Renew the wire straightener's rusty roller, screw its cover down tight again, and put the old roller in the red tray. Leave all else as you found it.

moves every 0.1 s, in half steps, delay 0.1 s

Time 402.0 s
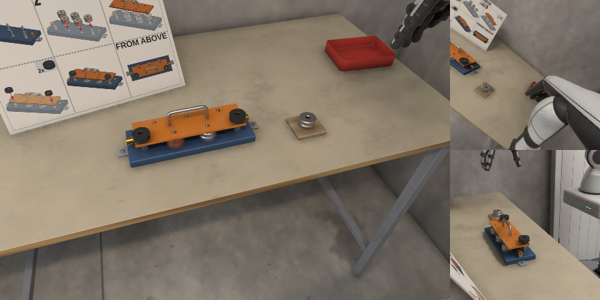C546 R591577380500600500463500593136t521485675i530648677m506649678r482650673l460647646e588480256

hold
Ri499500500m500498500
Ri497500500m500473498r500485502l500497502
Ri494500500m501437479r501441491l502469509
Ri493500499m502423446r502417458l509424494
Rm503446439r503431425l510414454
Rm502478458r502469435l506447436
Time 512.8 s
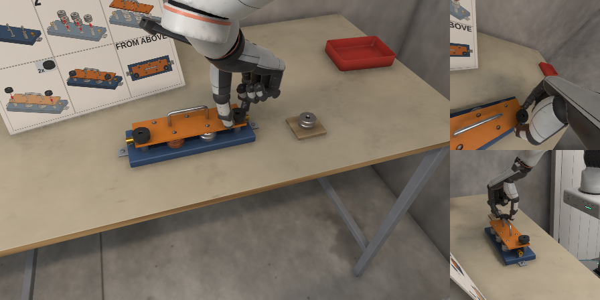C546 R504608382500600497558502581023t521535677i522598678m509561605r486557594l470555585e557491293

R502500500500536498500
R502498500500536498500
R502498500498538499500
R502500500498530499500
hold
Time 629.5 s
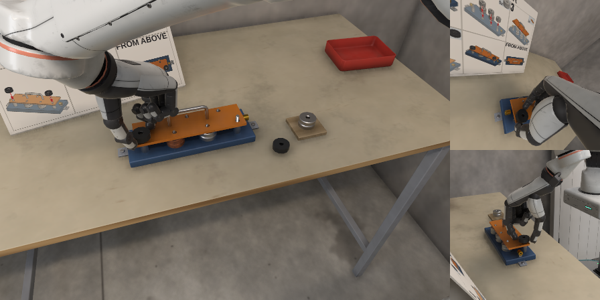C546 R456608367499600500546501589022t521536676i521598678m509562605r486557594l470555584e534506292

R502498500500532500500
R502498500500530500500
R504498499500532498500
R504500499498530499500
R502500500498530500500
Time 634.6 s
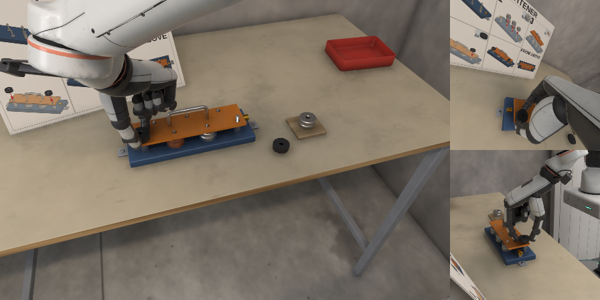C546 R456608367500600499516501599016t522540676i521591678m510564590r486560580l469560572e540500290

R504496499500466502500
R504496499500466502500
R504496499500466502500
R504494499500470500500
R502496500498482500500
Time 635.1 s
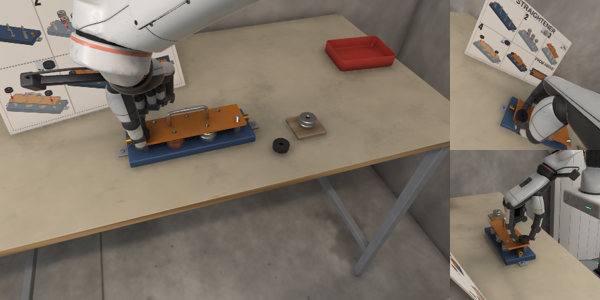C546 R457608367500600500480500598016t522540676i521591678m510564589r486561579l469560572e547495289

hold
R504496499500500502500
R504496499t498508498
hold
hold
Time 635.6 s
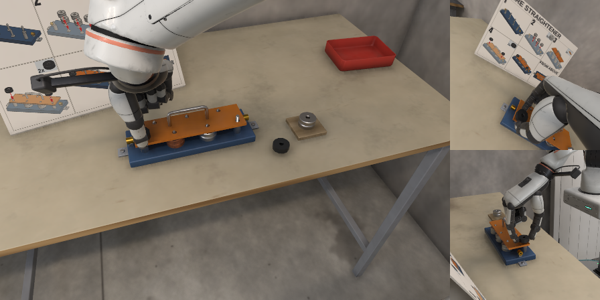C546 R457608367500600500472500596016t522540676i521591678m510564589r486561579l469560572e548494289

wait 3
R502494500
hold
R502492500
hold
R502498500
hold
hold
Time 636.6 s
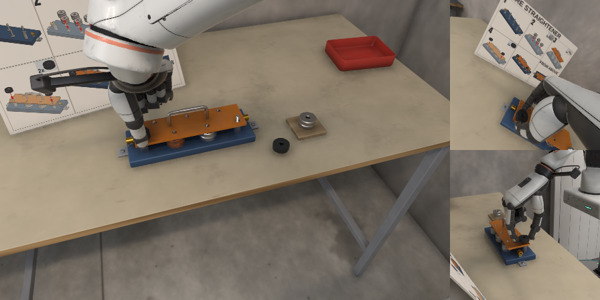C546 R457608367500600500473500596017t521540676i521591678m510564589r486561579l469560572e548494290

hold
hold
hold
hold
hold
hold
Rt501509498
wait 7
Rt500505499i501495499
Rt500501500i500499500
Rt500499500i500501500
Rt500498500i500502500
Rt500498500i500502500
Rt500498500i500503500
Rt500497500i500504500m500499502r500499501l500499501
Rt500499500m500499507r500498506l501498505
Rm499499508r500498505l500498504
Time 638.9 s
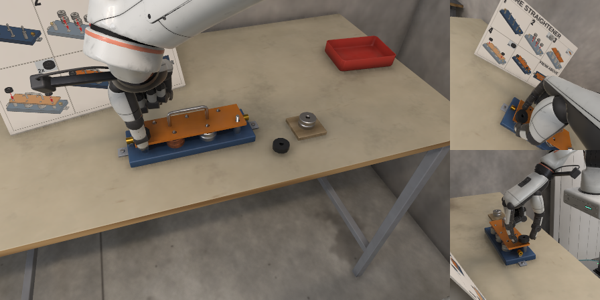C546 R457608367500600499473501596023t521535677i521596679m510563590r486560580l468559572e548494290

Rm499500509r500498509l501498508
Rm500497506l501499505
Rm500498506r500500505l501500504
Rm500499504r500500503l500500502
Rr500500503l500500502
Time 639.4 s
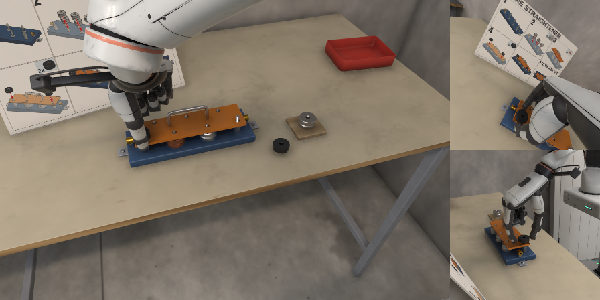C546 R457608367500600499473501596022t521535677i522598679m509560602r486558590l469557581e548494290

Rm500501502l500500502
R502498500500506500500m500501502r500499502l501500502
R502498500500520500500
R501498498500532500500m500501502l501499501
R501498498500536500500
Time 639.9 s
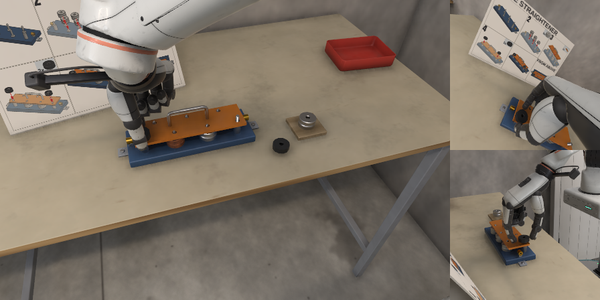C546 R457608367500600499482501598023t521535677i522598679m509561605r486557594l470556584e547495290

R501498498500534500500
R504498499500534500500
R503500497501534498500
R501498498501534498500
R501498498500534498500
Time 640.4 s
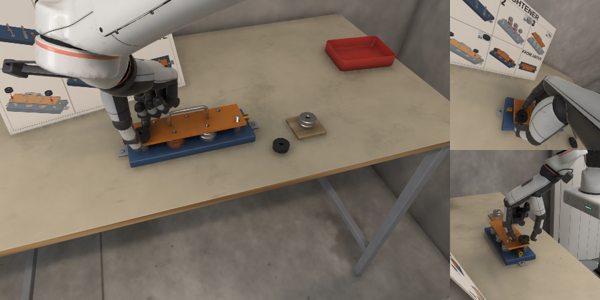C546 R457608367500600500515500599023t521535677i522598679m509561606r486557594l470556584e541499290

R502498500500534500500
R502500500500534500500
R501500498500532498500
R501498498500532498500
R501498498500532498500
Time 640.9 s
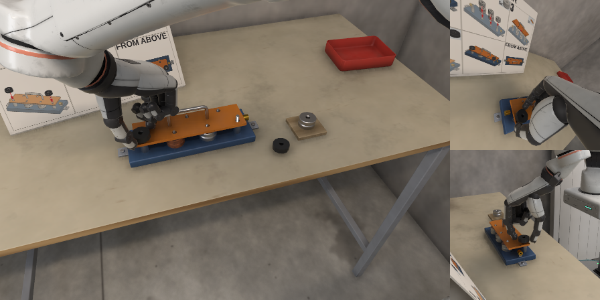C546 R456608367500600500546500589023t521535677i522598679m509561606r486557594l470556584e534506292

R502500500500532500500
R502500500500530500500
R502498500500530500500
R502498500500518500500
R504500501498506499500
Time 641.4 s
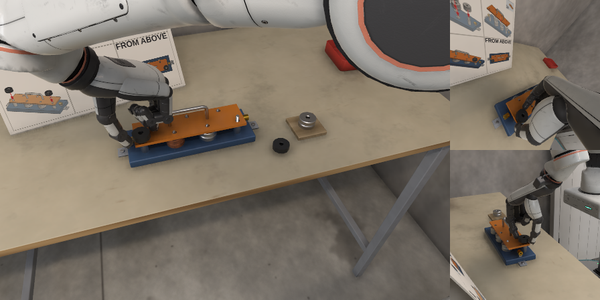C546 R456608367499600500569500572023t521535677i522598679m509561606r486557594l470556584e527514295

R504498501
hold
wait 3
Rt500505500i500493499
hold
Ri500494500
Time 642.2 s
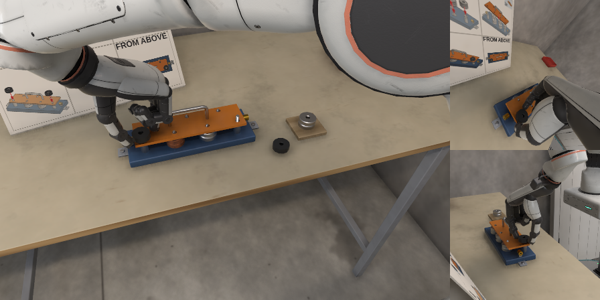C546 R456608367500600499570501572021t521537677i522596678m509561606r486557594l470556584e526515296

Rt500499500i499500500
Rt500503499i500496499m499500499r500501499
Rt500507498i501493498m500500496r500501496l500501497
Rt501510498i502490498m500499495r500500496l501500496
Ri501491498m500500495r500500496l501501496
Rt501510498i501491498m500500495r500500496l501501496
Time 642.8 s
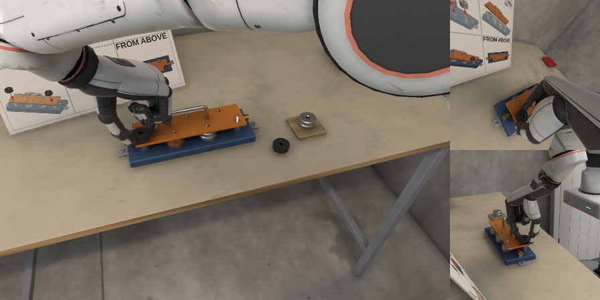C546 R456608367500600499570501572015t522540676i522591678m509561602r486557590l470556581e526515296

Rm500500495r500500496
Rm500500496r500501496l500501497
Rm500500496r500501496l500501497
Rm500500496r499501496l500501497
Rm500500496r499501496l500501497
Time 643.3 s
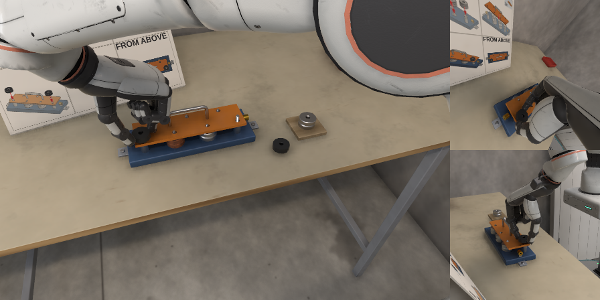C546 R456608367500600499570501572015t522540676i522591678m509562595r486558584l470558576e526515296

Rm500501496l500501497
hold
Rm500502498r500502499
hold
hold
R502498500500492502500r499502499
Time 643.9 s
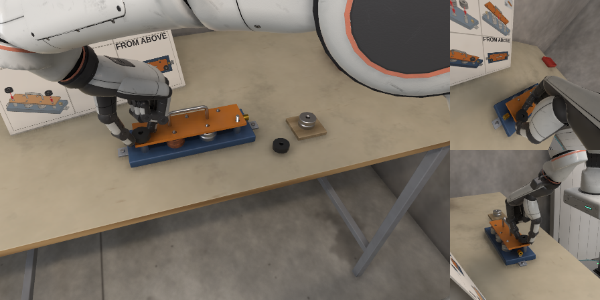C546 R456608367500600499570501572016t522540676i522591678m510564589r486560580l469559572e526515296

R502498500500480502500
R504496499500470500500
R503496497500468500500
R501498498500468502500
R502496500502468501500
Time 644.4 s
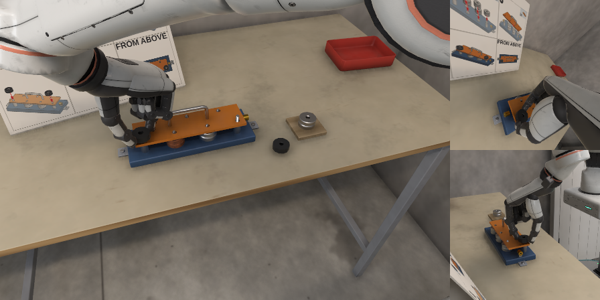C546 R456608367500600499552501585016t522540676i522591678m510564589r485561580l469559572e530510294

R504496499500468502500
R502496500500468500500
R502496500500466500500
R503496497500466502500
R503496497500468502500
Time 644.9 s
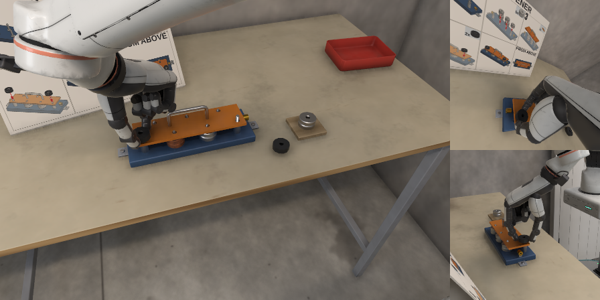C546 R456608367501600499523501597016t522540676i522591678m510564589r485561580l469559572e537502291

R502496500500468502500t499509498
R502496500500466502500
R504496499500466502500
R504496499500466502500
R504496499500466502500
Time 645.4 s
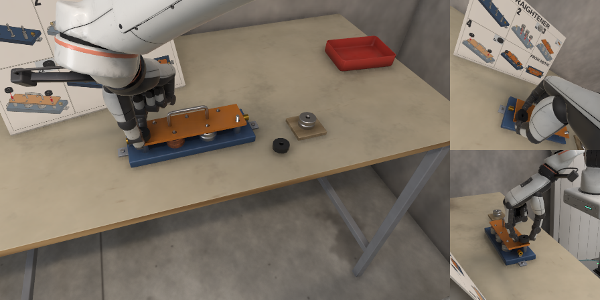C546 R457608367501600500491500600016t522540676i522592678m510564589r485561580l469559572e544497290

R504496499500468502500
R504496499499480502500
hold
hold
R502498500500500500500
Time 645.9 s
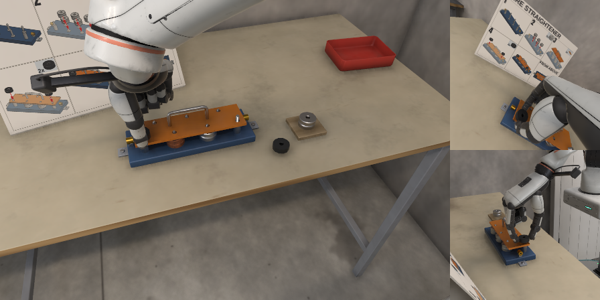C546 R457608367500600499472501596016t522540676i522592678m510564589r485561580l469559572e548494289

R502496500
hold
R504494499
hold
R502498500
Rt498509498i502490497
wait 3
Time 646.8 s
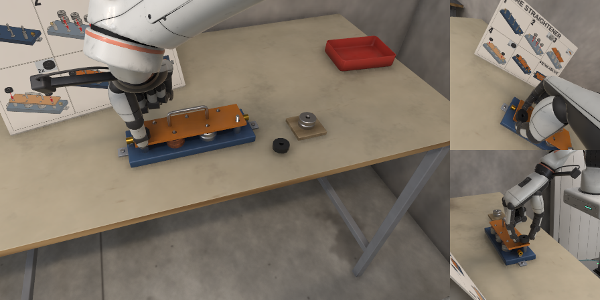C546 R457608367500600499472501596016t521540676i522591678m510564589r485561580l469559572e548494289

hold
hold
hold
hold
Rt501509498i501491498
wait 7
Rt500506499i500494499
Rt500501500i500499500
Rt500499500i500501500
Rt500499500i500501500
Rt500498500i500502500
Rt500497500i500503500
hold
Ri500502500m500499505r500499502l500499502
Rm500498510r500500505l501497508
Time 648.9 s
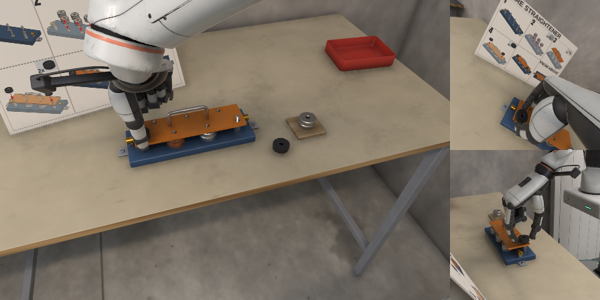C546 R457608367500600499472501596023t521536677i522596678m510564589r485561580l469559572e548494289

Rm499497511r500498506l501498505
Rm500497506r501495506l502497505
Rm500499504r501497506l501498504
Ri499500500m500500503r500499507
Rl500500503
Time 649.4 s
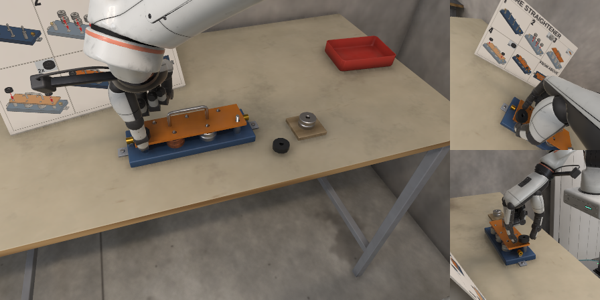C546 R457608367500600499472501596022t521536677i522597678m509560600r486557587l470555579e548494289

Rm499501502l500500502
R502498500500506500500m500501502l500501502
R502498500500520500500m500501502r500500501
R501498498500530500500m500501502
R501498498500534500500
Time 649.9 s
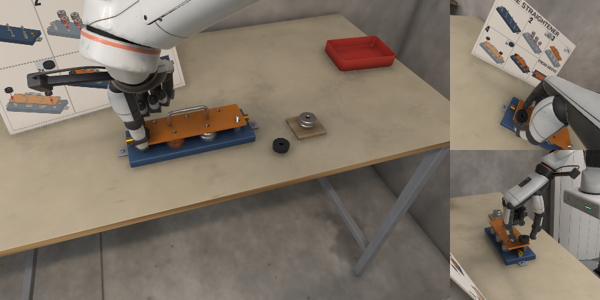C546 R457608367500600499479501598022t521536677i521598678m509561604r486557593l469555584e547495290

R501498498500534500500
R502498500500534500500
R502498500501536498500
R502498500501534498500
R501500498500534498500
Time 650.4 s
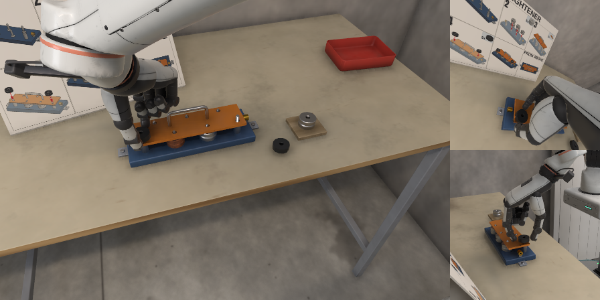C546 R457608367499600499512501599023t521536677i521598678m509561605r486557594l469555584e541499290

R502500500500534500500
R502498500500532500500
R501498498500532498500
R501498498500532498500
R501500498500532498500
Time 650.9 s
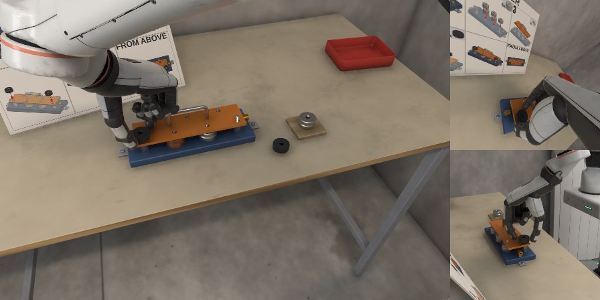C546 R456608367499600500543501590023t521536677i521598678m509561605r486557594l469555584e534506292

R502498500500530500500
R502498500500530500500
R504498499500530500500
R504500499500518500500
hold
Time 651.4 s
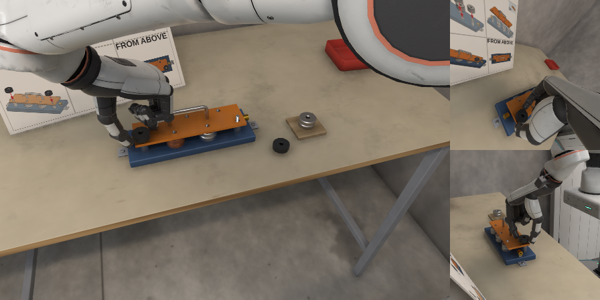C546 R456608367499600500568501574023t521536677i521598678m509561605r486557594l469555584e527513295

R502498501498500499500
hold
R502498500500500500500
hold
hold
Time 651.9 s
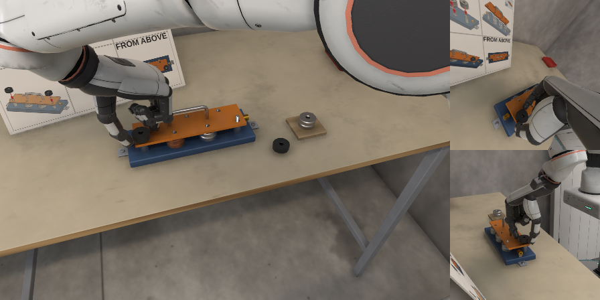C546 R456608368500600499569501572023t521536677i521598678m509561605r486557594l469555584e526515296

hold
Rt500503500i500495500
Rt500505500i500493500
Rt500505500i500493500
Rt500505500i501493500
Rt500502499i500495498
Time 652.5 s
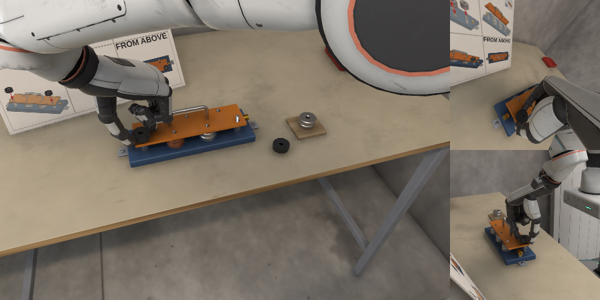C546 R456608367500600499569501572017t521539677i521593679m509561605r486557594l469555584e526515296

Rt500506498i501492497m500500497r500500497l501500498
Rt501510497i502488496m500499495r500500496l501501496
Rm500500495r500500496
Rm500500495r500500496l501501496
Ri501489497m500500495r500500496l501501497
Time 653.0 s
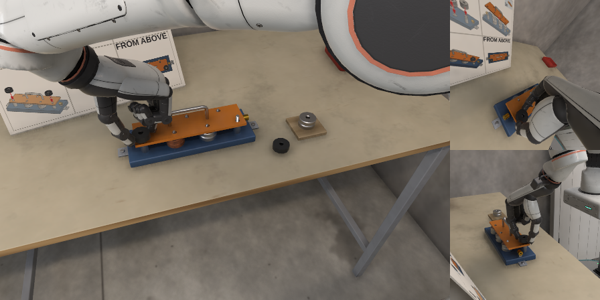C546 R456608367500600499569501572015t522540676i522591678m509561600r486557590l470556581e526515296

Rm500500496r500501496l501501497
Rm500500496r500501496l500501497
Rm500500496r500501496l500501497
hold
Rm500501496r499501496l500501497
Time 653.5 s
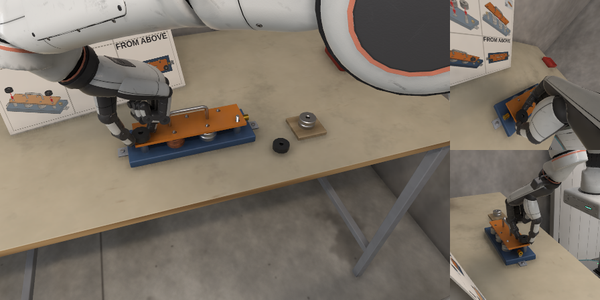C546 R456608367500600499569501572015t521540676i522591678m509562593r486558583l470558575e526515296

hold
hold
R502496500500492500500m500502498r500502499
R502496500500480500500
R504496499500472502500
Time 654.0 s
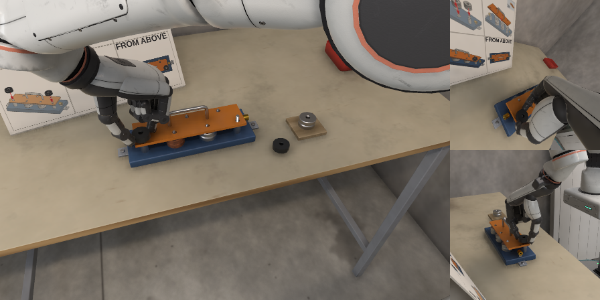C546 R456608367500600499568501574016t522540676i521591678m510563590r486559580l469559573e527514295

R504496499500468502500
R502496500500468500500
R502496500500468500500
R504494499500468502500
R504494499500466502500
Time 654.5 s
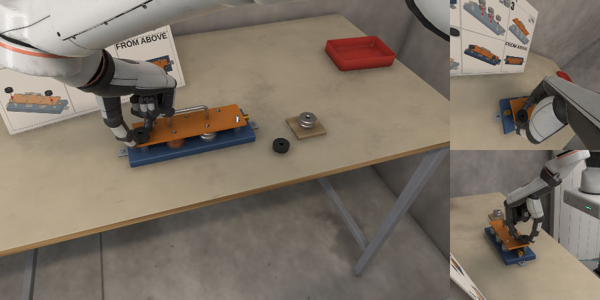C546 R456608367500600499541501591017t522540676i521591678m510564589r486560580l469559573e533507293

R503494497500466502500
R501494498500466502500
R502496500500466502500
R504494499500466502500t498509498r500501499
R504494499500468502500
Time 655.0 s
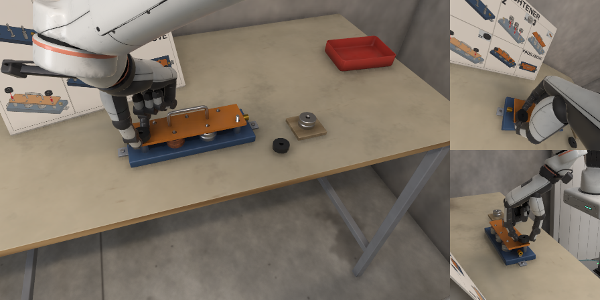C546 R457608367500600499509501600017t523540676i521591678m510564589r486560580l469559573e540500290

R502496500500466502500
R501494498500466502500
R504494499500466502500
R504496499500470502500
R504496499500482502500
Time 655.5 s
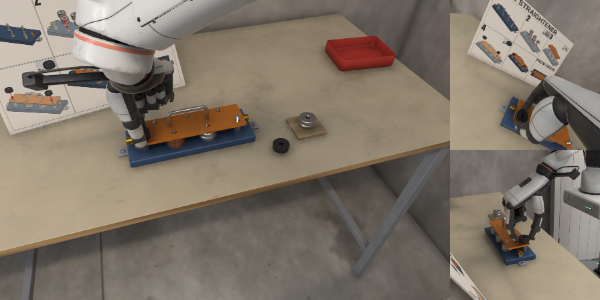C546 R457608367500600499477501597017t522540676i521591678m510564589r486561580l469559573e547495290

hold
hold
R502498500500500500500
hold
R504496499
R504494499
hold
R502498500
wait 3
